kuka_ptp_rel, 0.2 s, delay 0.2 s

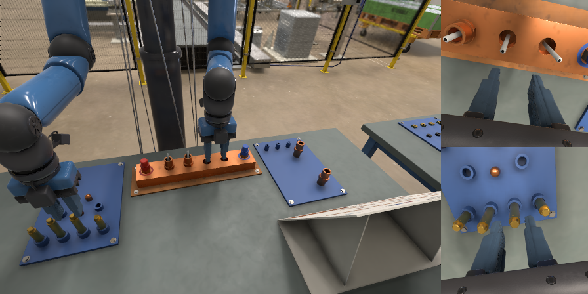R joints 4 22 74 0 -96 -4, 570 -247 103, 0 0 -100, -1 100 0, 28. L joints -15 4 97 0 -101 16, 449 115 94, 0 0 -100, -1 100 0, 38. Torso joints 845. Base. Camera 912 -15 539, -72 22 -65, 25 97 5

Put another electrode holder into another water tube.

R: PTP_REL {A1 -0.08, A2 -0.10, A3 0.24, A4 -0.04, A5 -0.10, A6 0.07}
L: PTP_REL {A1 7.39, A2 -0.75, A3 0.56, A4 0.05, A5 0.24, A6 -7.38}
